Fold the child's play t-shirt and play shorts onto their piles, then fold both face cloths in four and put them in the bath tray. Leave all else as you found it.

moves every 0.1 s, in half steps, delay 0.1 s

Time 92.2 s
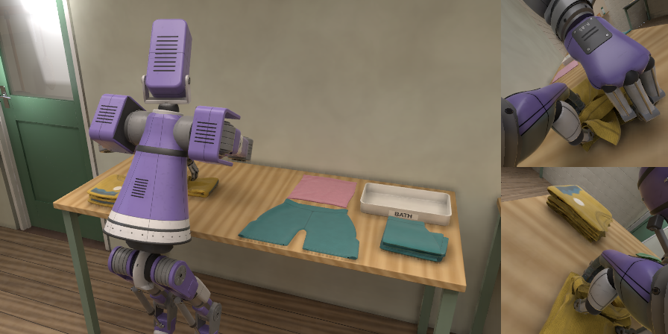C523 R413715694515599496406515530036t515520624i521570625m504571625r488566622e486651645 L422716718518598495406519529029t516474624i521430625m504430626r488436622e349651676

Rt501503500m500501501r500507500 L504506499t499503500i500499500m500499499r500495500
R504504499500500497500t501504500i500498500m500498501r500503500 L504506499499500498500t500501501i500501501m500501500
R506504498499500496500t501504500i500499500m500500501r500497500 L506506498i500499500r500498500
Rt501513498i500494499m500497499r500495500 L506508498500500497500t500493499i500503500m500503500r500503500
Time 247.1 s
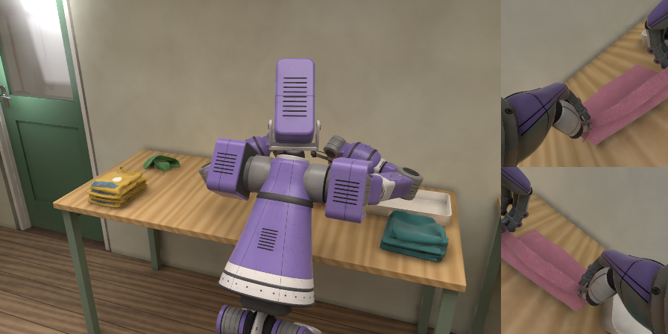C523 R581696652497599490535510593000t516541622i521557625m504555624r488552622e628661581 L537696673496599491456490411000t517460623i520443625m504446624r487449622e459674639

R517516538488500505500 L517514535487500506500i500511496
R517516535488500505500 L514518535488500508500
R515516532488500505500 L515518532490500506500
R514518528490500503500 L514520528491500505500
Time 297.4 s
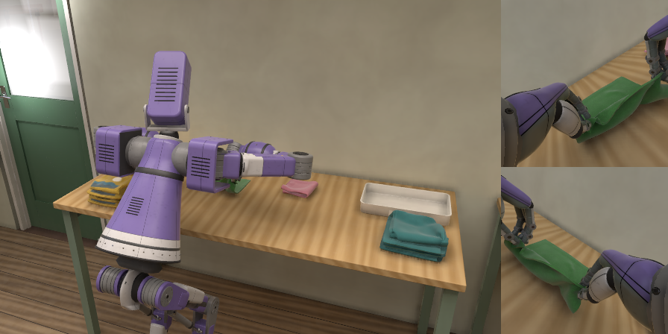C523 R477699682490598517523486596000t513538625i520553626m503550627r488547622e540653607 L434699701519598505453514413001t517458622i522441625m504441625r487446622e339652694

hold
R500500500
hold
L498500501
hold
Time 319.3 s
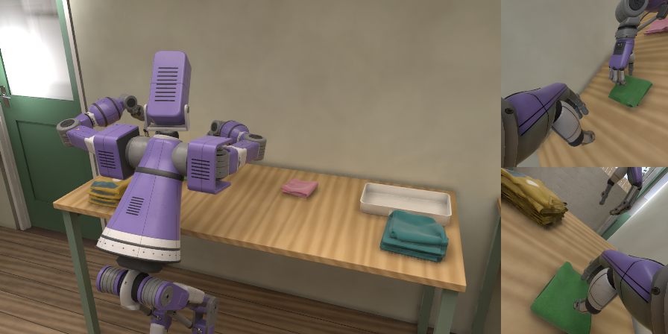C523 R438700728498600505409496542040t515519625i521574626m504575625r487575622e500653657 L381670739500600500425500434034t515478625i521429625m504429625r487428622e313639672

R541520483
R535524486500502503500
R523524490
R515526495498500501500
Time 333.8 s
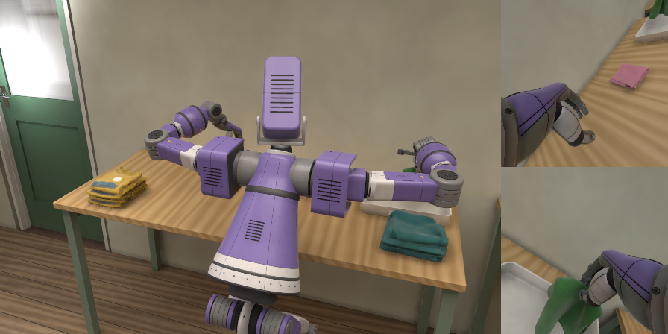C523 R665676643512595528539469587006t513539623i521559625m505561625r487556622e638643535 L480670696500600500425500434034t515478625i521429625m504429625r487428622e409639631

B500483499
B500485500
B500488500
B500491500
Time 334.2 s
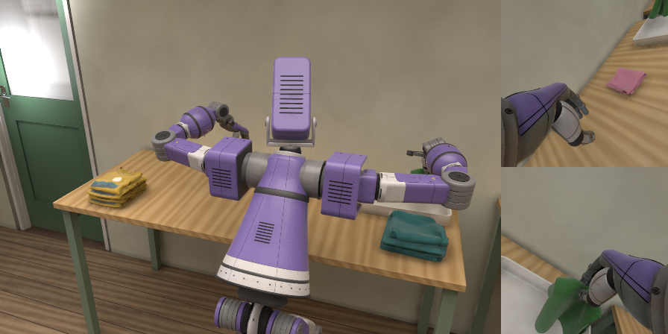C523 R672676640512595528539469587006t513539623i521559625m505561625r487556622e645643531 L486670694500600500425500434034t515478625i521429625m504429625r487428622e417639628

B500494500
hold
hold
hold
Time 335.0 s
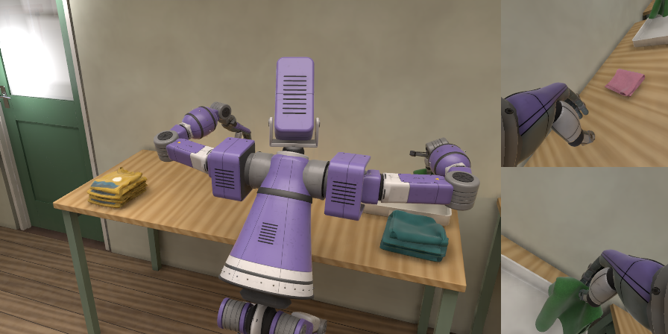C523 R674676639513595528539469587006t513539623i521559625m505561625r487556622e648643530 L488670693500600500425500434034t515478625i521429625m504429625r487428622e419639627

hold
hold
hold
hold
hold
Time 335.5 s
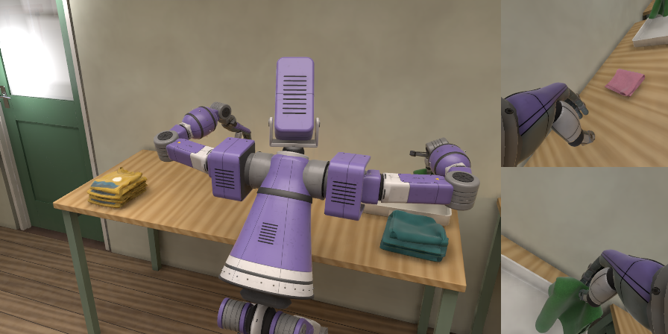C523 R674676639513595528539469587006t513539623i521559625m505561625r487556622e648643530 L488670693500600500425500434034t515478625i521429625m504429625r487428622e419639627

hold
R506496510502500499500
R512492524
R516492534504500499500
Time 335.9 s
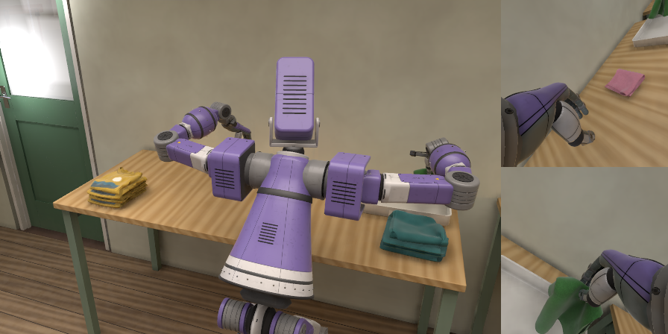C523 R674675640513595529539469587006t513539623i521559625m505561625r487556622e648643531 L488670693500600500425500434034t515478625i521429625m504429625r487428622e419639627

R519492537
R521494540503500497500
R522496544505500496500
R525498547506500498500
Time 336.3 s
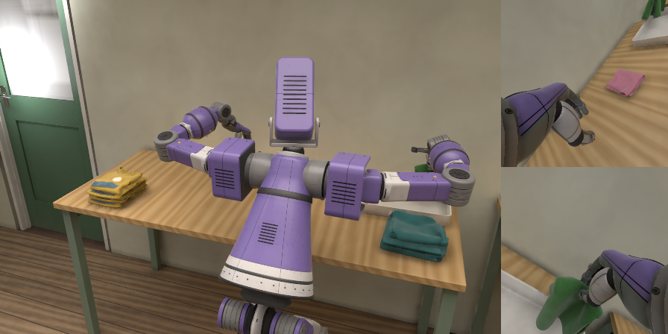C523 R678674648514594531538466586006t513539623i521559625m505561625r487556622e649644539 L488670693500600500425500434034t515478625i521429625m504429625r487428622e419639627

R524500546506500498500
R524504546505500496500
R524510543505500496500
R521516537506502498500
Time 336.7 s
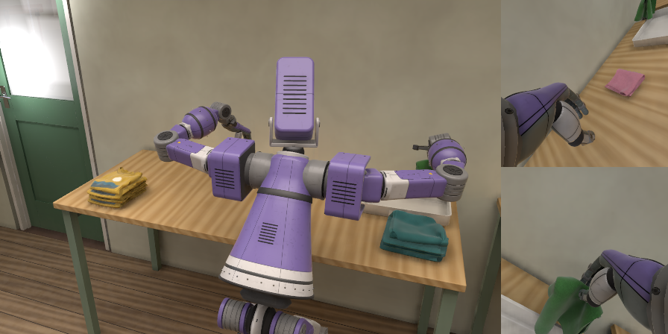C523 R684674659515593534537463585006t513540622i521560625m505561625r487556622e648645550 L488670693500600500425500434034t515478625i521429625m504429625r487428622e419639627

R519520537
R516520531503500497500e493502535
R512520524
R505516509
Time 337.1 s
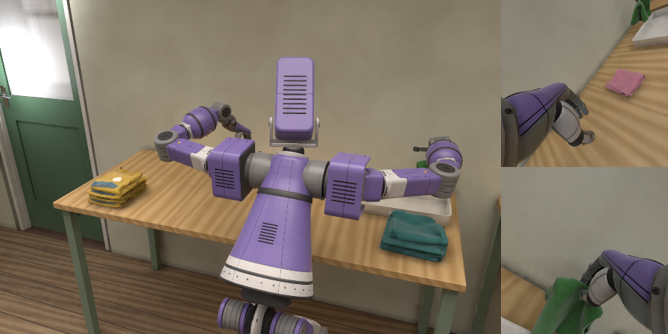C523 R688678667516592536537460584006t513540622i521560625m505561625r487556622e646647558 L488670693500600500425500434034t515478625i521429625m504429625r487428622e419639627

R499516496
R495514488
R493516485
R493514482
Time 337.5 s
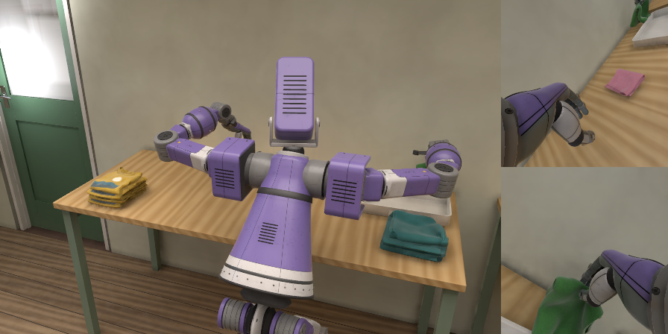C523 R688681667517591537537460584006t513540622i521560625m505561625r487556622e646648558 L488670693500600500425500434034t515478625i521429625m504429625r487428622e419639627

R491512481
R490508477
R488506474
R487504469
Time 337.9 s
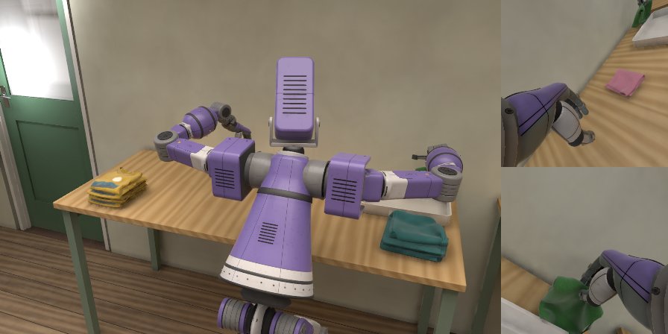C523 R686684663517591537537459584006t513540622i521560625m505561625r487557622e647649553 L488670693500600500425500434034t515478625i521429625m504429625r487428622e419639626

R484504469498500501500
R485506468
R485506468498500501500
R486508465497500503500
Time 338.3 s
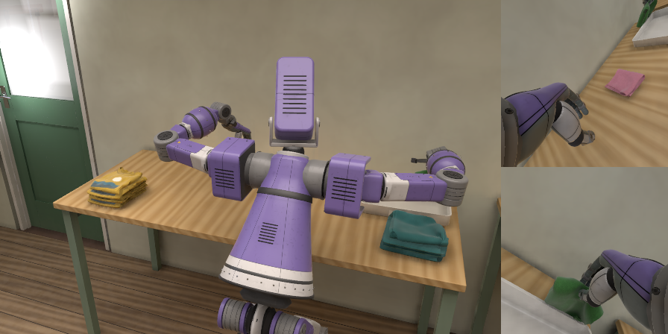C523 R683685656517592536537460584006t513540622i521560625m505561625r487557622e648649545 L488670693500600500425500434034t515478625i521429625m504429625r487428622e419639626

R486512465495500504500
R484516466495500504500
R484516466494500502500
R485518468494500502500
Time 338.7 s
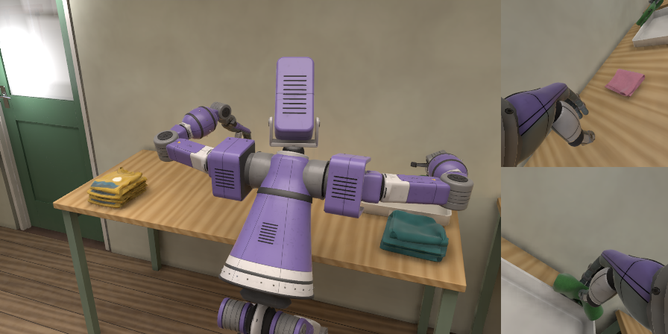C523 R679688648515593534538463585006t513539623i521559625m505561625r487556622e648648538 L488670693500600500425500434034t515478625i521429625m504429625r487428622e419639626

R487518469493500504500
R486520472491500505500
R488524474491500505500
R489528475490500503500
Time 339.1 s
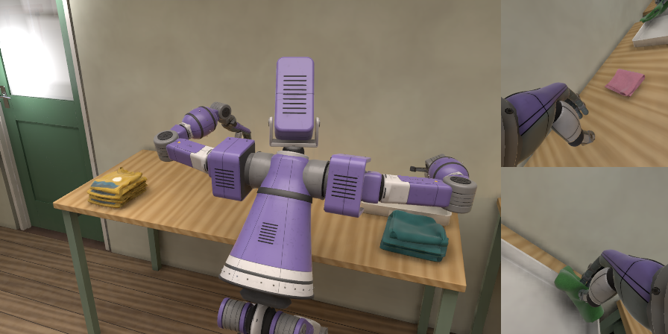C523 R676692641513595529539468587006t513539623i521559625m505561625r487556622e648647532 L488670693500600500425500434034t515478625i521429625m504429625r487428622e419639627

R489528475488500505500
R489526478488500505500
R491524481488500505500
R493522485490500506500
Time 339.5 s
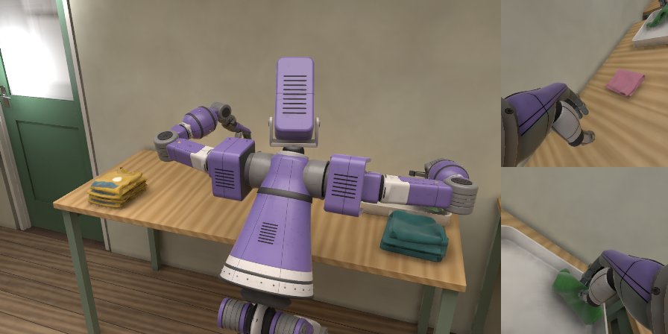C523 R674698635510597521539477589006t513539623i521559625m505561625r487556622e647647530 L488670693500600500425500434034t515478625i521429625m504429625r487428622e419639627

R495520488491500505500
R495518488490500503500
R497516490490500503500
R496514493493500504500
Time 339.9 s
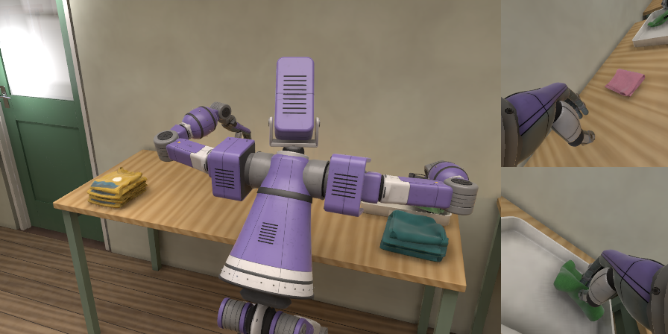C523 R672703632506599514540485590006t514539623i521559625m505561625r487556622e647647530 L488670693500600500425500434034t515478625i521429625m504429625r487428622e419639627

R498514494493500504500
R498512494493500504500
R499510496494500502500r500499500
hold
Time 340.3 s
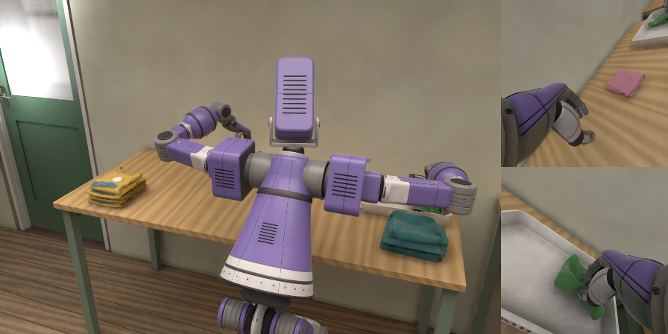C523 R672706630504600508540491591006t514539623i521559625m505561625r488556622e648648531 L488670693500600500425500434034t515478625i521429625m504429625r487428622e419639627

hold
hold
Rt503516494
hold
hold
R502500499
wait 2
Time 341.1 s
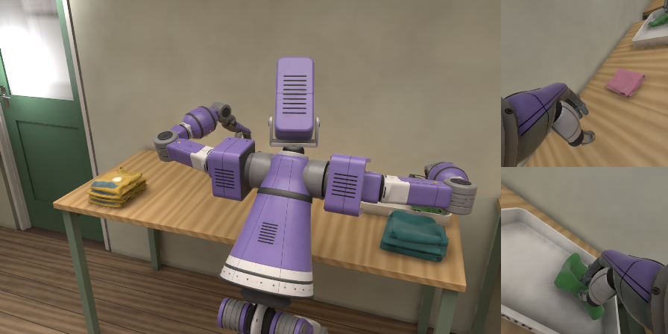C523 R672706630503600507540492591006t514539623i521559625m505560625r487556622e648648531 L488670693500600500425500434034t515478625i521429625m504429625r487428622e419639627

hold
R497508497494500502500
R495518494488500505500
R498520494487500506500
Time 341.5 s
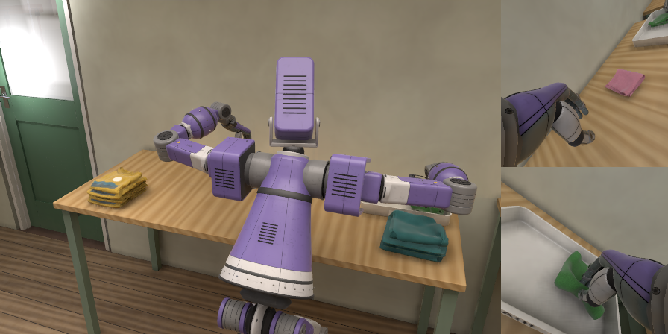C523 R671708629502600504540496591006t514538623i521559625m505560625r487556622e648648532 L488670693500600500425500434034t515478625i521429625m504429625r487428622e419639627

R499516496488500505500
R497510497488500505500t503511496i500494498m500496499r500501500e502496514
R496504495491500505500t502501500i500499500m499500500r500505500
R499500496494500502500t501489501i500509501m499507501r500509499
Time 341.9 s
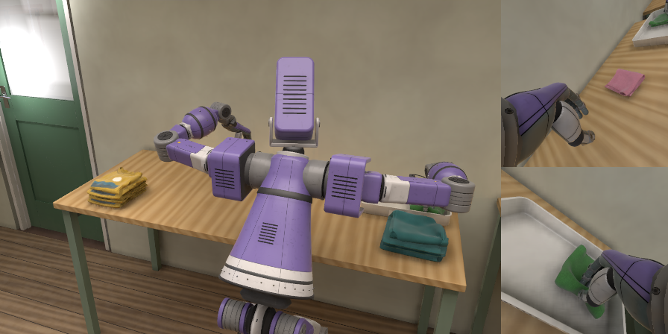C523 R671711628498600495540505591006t514538623i521559625m504560625r487556622e648649535 L488670693500600500425500434034t515478625i521429625m504429625r487428622e419639627

R499502496494500502500t501493501i500504501m500502500r500506500
R499498498t501489500i500509500m500507500r500508500
R500494500t500497500i500502500m500501500r500503500
R500486500t500493500i500506500m500506500r500507500
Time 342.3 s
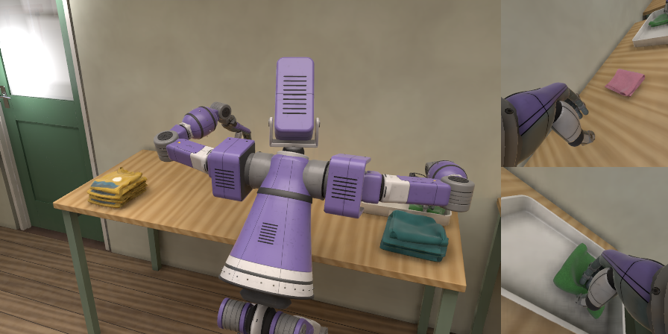C523 R670710627497600492540509591023t515528624i521566625m504566625r487565622e648648536 L488670693500600500425500434034t515478625i521429625m504429625r487428622e419639627

R500478500t500491500i500509500m500509500r500510500
R500466500502500499500t500492500i500508500r500509500
R500462503503500497500
R500476500
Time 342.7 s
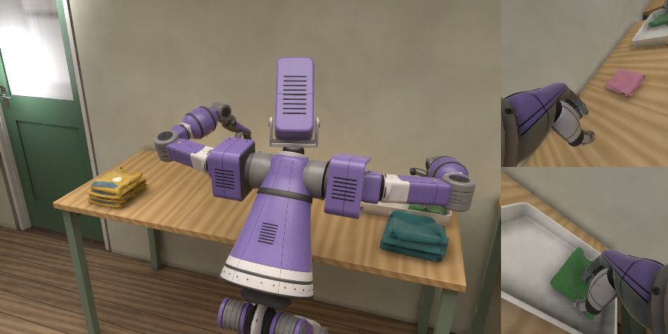C523 R670705627497600493540507591040t515519624i521575625m504575625r487575622e648647535 L488670693500600500425500434034t515478625i521429625m504429625r487428622e419639627

hold
hold
hold
R492484507503496500500
R483470514503492500500
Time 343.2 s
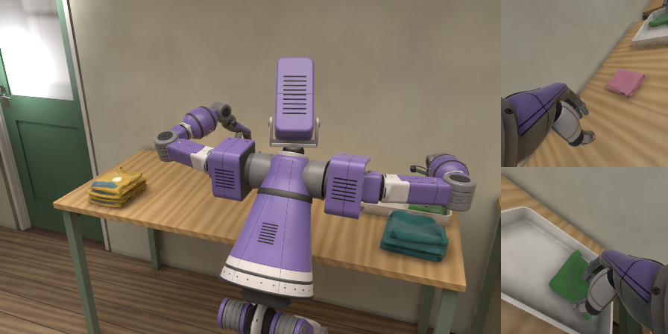C523 R670703627498600493540507591042t515518624i521575625m504575625r487576622e648647534 L488670693500600500425500434034t515478625i521429625m504429625r487428622e419639627

R480462517502492499500
R479462518502490499500
R473464521503488500500
R469472522503486500500
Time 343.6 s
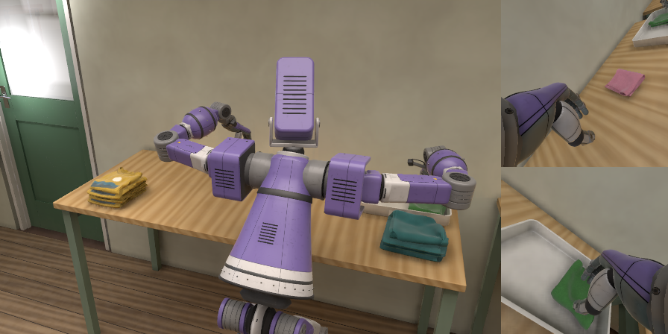C523 R666695631499600495534505594042t515518624i521575625m504575625r487576622e648645536 L488670693500600500425500434034t515478625i521429625m504429625r487428622e419639627

R464480523503484500500
R461488525502482499500
R454492529502480499500
R451494532503480500500e500496518
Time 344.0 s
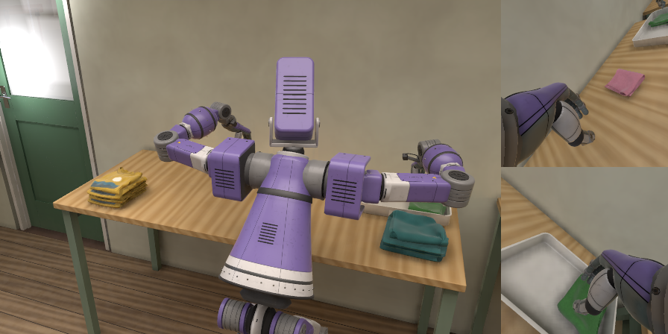C523 R659690636500600497522503597042t515518624i521575625m504575625r487576622e648645539 L488670693500600500425500434034t515478625i521429625m504429625r487428622e419639627

R447496533503478500500
R441496532503474500500
R437498534503472500500
R432496535503472500500
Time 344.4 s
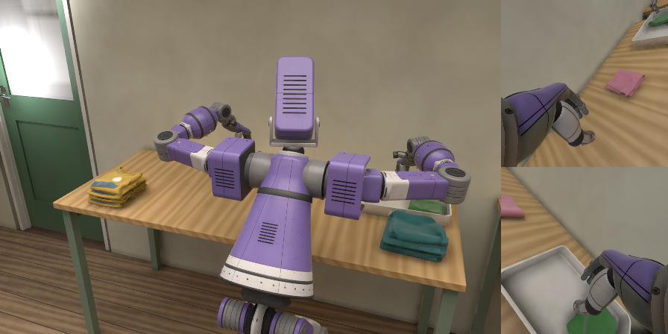C523 R647689643500600499505501600042t515518624i521575625m504575625r487576622e648645545 L488670693500600500425500434034t515478625i521429625m504429625r487428622e419639627

R431496536503472500500
R428498536503472500500
R426498537503470500500e494500542
R426496537503470500500
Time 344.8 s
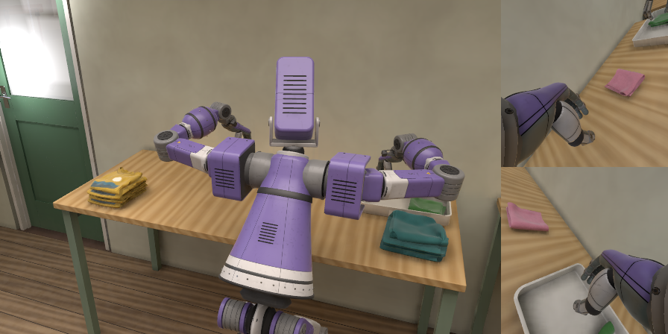C523 R631688651501600501483499599042t515518624i521575625m504575625r487576622e647647553 L488670693500600500425500434034t515478625i521429625m504429625r487428622e419639627

R428498539503470500500
R428502539503470500500
R432502537503472500500
R434502536504474502500
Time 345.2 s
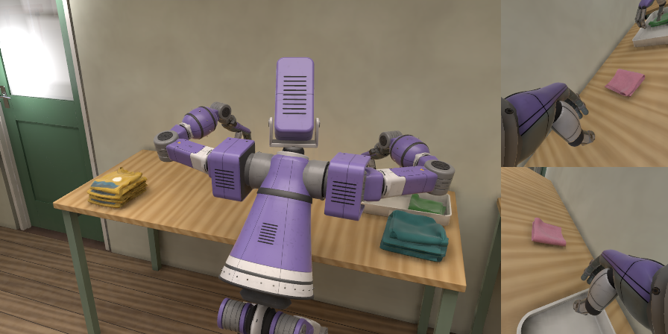C523 R615688659500600503461497592042t515518624i521575625m504575625r487576622e645648565 L488670693500600500425500434034t515478625i521429625m504429625r487428622e419639627

R434504536506472500500e479504550
R434508536506472500500
R438510535504476502500
R439516534503476500500
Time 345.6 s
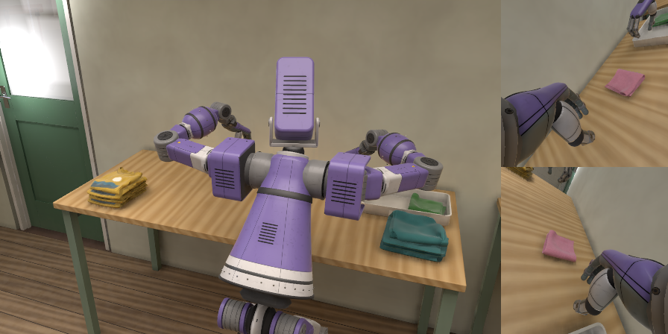C523 R600689667499600506443494582042t515518624i521575625m504575625r487576622e640649576 L488670693500600500425500434034t515478625i521429625m504429625r487428622e419639627

R442516531503476500500
R443518528504478502500
R444522530504478502500
R450522527504480502500e467512539
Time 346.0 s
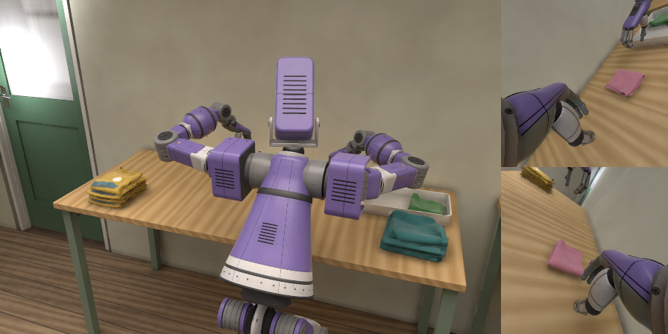C523 R587693674497600508429492570042t515518624i521575625m504575625r487576622e633653587 L488670693500600500425500434034t515478625i521429625m504429625r487428622e419639627

R451520526503480503500e468510536
R453518525504482502500
R457518521503484500500
R460514518503484500500
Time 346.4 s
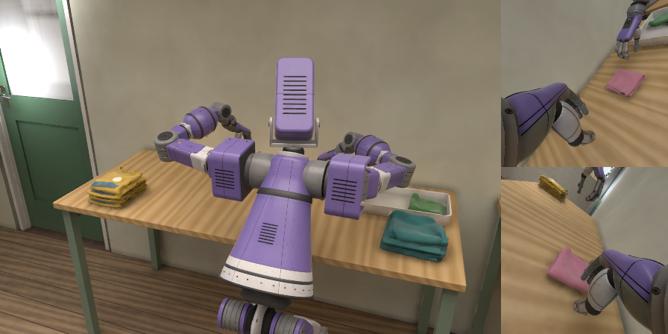C523 R576697680494599510419490558042t515518624i521575625m504575625r487576622e625656595 L488670693500600500425500434034t515478625i521429625m504429625r487428622e419639627

R465516517503486503500
R469516516503488503500
R482508510
hold
